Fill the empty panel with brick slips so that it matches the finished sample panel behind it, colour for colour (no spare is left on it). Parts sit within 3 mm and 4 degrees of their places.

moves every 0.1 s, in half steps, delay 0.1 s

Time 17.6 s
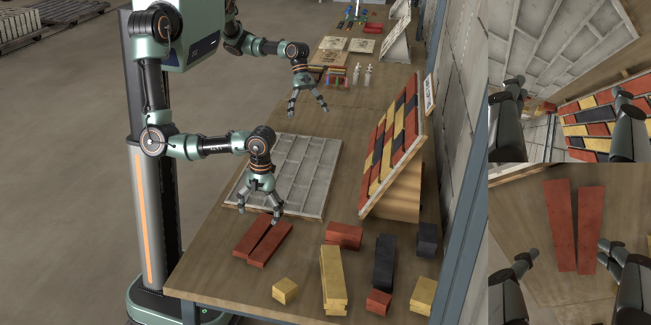C528 R515711559501600499590498457087t500445646i512548647m488548647e443665586 L566690699519584450594499534126t500575645i512426647m488426647e496645783

R478536517500498500500t500508500i500495500m500495500
R485528509500498500500t500508500i500495500m500495500
R490522505500498500500t500509500i500496500m500496500
R493512503t500499500i500499500m500499500
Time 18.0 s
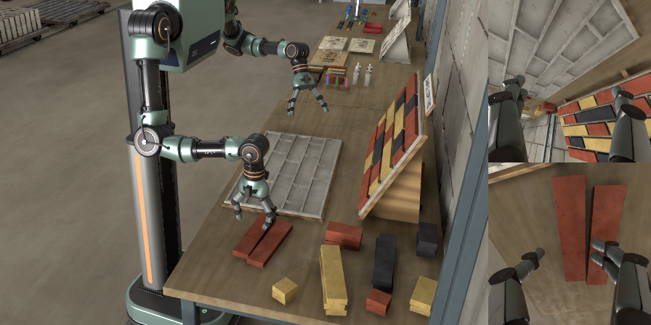C528 R511718562501600499591498458070t500454646i512541647m488541647e438666590 L566690700519584450594499534126t500575645i512426647m488426647e496646783

Rt500505499i500493499m500493499
Rt500503500i500499500m500499500
R498498499
Rt500504500i500499500m500499500
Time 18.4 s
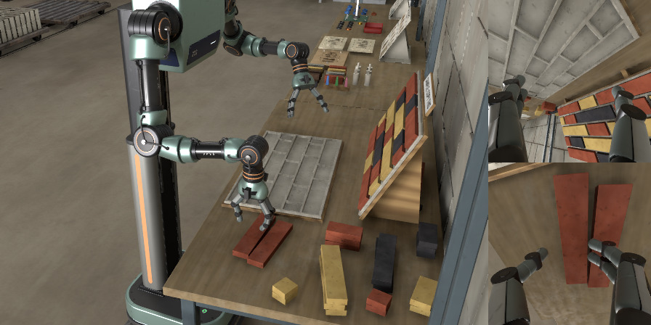C528 R511720562501600499591498458061t500458646i512536646m488536646e437667590 L566690699519584450594499534126t500575645i512426647m488426647e496646783

R498502499t500502500i500501500m500501500
R497508501
R497512501
R497512501
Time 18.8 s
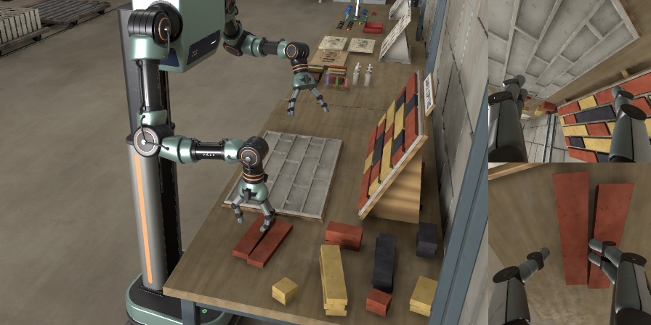C528 R511721562501600499591498458060t500461646i512537647m488537647e437667591 L566690699519584450594499534126t500575645i512426647m488426647e496646783

R498512499
R498510499
R498508499
R498506499
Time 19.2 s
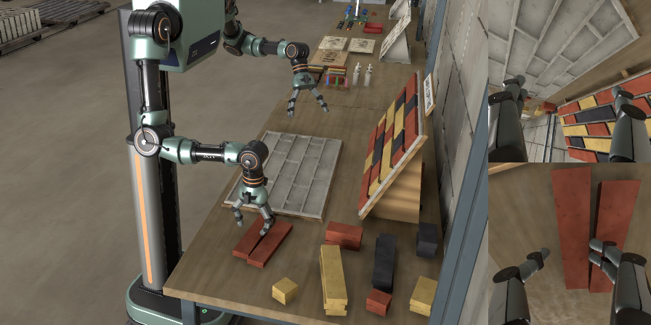C528 R511723562501600499591498458060t500461646i512538647m488538647e438667591 L566690699519584450594499534126t500575645i512426647m488426647e496646783

R497504501
R497502501
R497502501
R497504501
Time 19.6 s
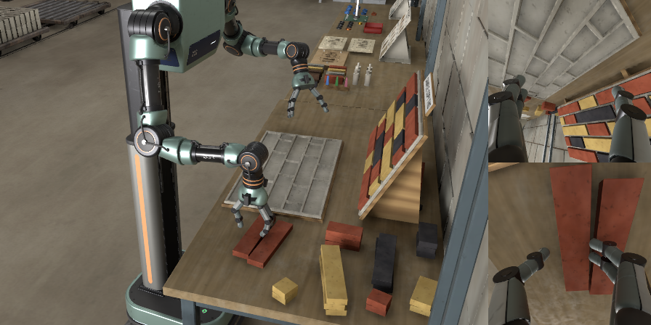C528 R511725562501600499591498458060t500461646i512538647m488538647e438667591 L566690699519584450594499534126t500575645i512426647m488426647e496646783

hold
R497502501
R497502501
R497502501
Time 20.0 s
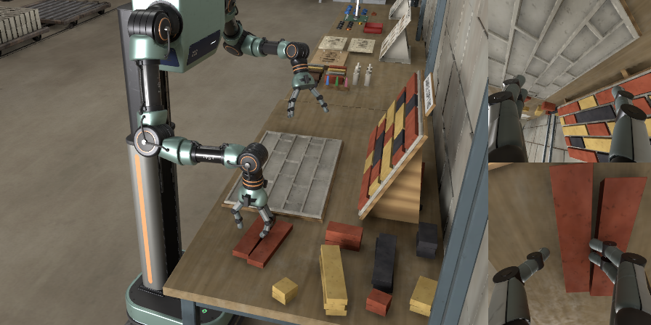C528 R511725562501600499591498458060t500461646i512538647m488538647e437667592 L566690699519584450594499534126t500575645i512426647m488426647e496646783

R497502501
R497504501
R497504501
R497498501
Rm500501500
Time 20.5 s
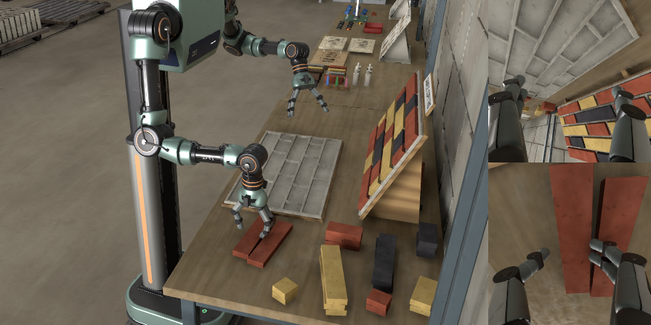C528 R511726562502600499591498458060t500461646i512538647m488538646e437667592 L566690700519584450594499534126t500575645i512426647m488426647e496646783

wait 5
R497500501
R497502501
R495502501m500500501
R493502503
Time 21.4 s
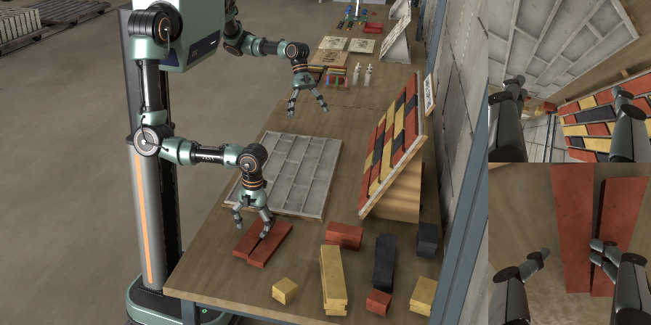C528 R511726562501600499591498458061t500461646i512538647m488538646e437667592 L566690699519584450594499534126t500575645i512426647m488426647e496646783

R491502504
R491502504
R488504504m500498500
R488504504m500497500
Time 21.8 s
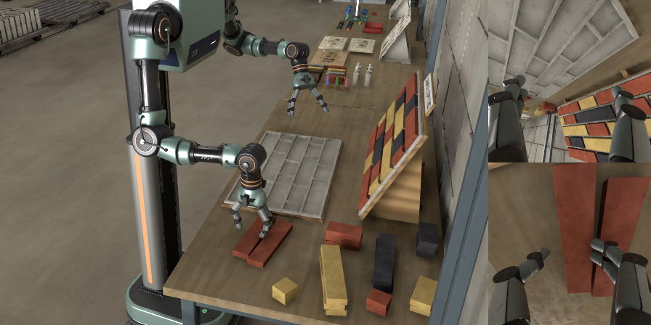C528 R510726562502600498591498458062t500461646i512540647m488541647e436667592 L566690700519584450594499534126t500575645i512426647m488426647e496646783

R487504506i500497500m500495500
R487504506i500496500
R485504505i500495500m500493499
R486504503
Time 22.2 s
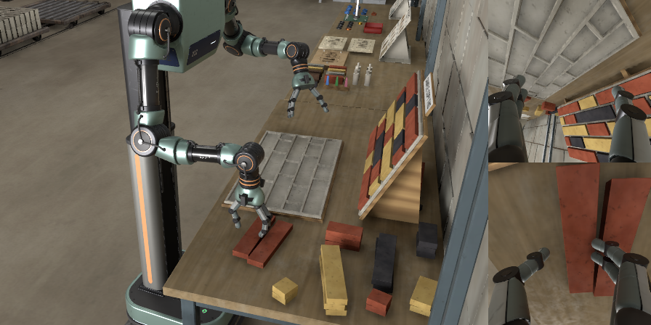C528 R509726563503600498591497458063t500461646i512541647m488541647e434667592 L566690700519584450594499534126t500575645i512426647m488426647e496646783

R486504503i500494500m500493499
R489504503m500493500
Ri500494500
R492504502
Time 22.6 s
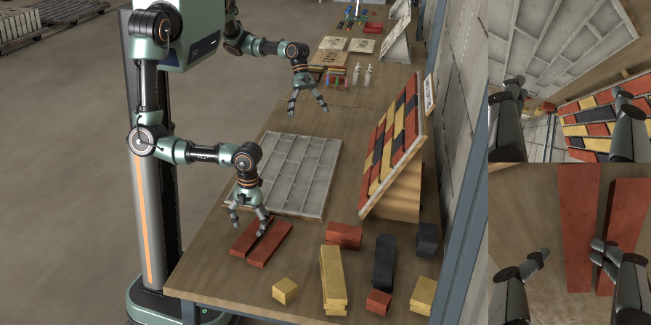C528 R508726564503600498591497458062t500461646i512539646m488539646e433667592 L566690700519584450594499534126t500575645i512426647m488426647e496646783

hold
Rm500494499
Ri500498500m500497500
R496500500t500507499i500494499m500494499
R498498499t500516497i500488498m500488498
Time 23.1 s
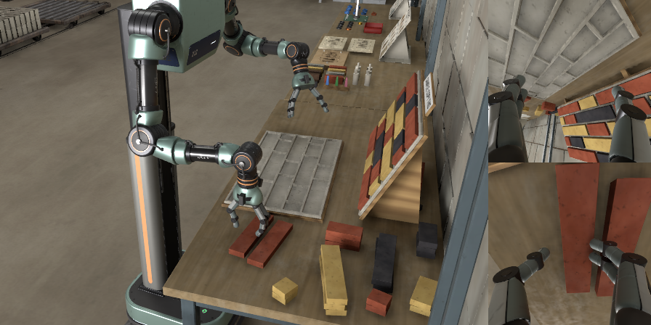C528 R508726564503600498591497458060t500461646i512538646m488538647e433667592 L566690700519584450594499534126t500575645i512426647m488426647e496646783

R505496496t500523494i500482497m500482497
R511496493t500497501i500500501m500500501
R512496491500502500500m500506502
R511498493m500509502
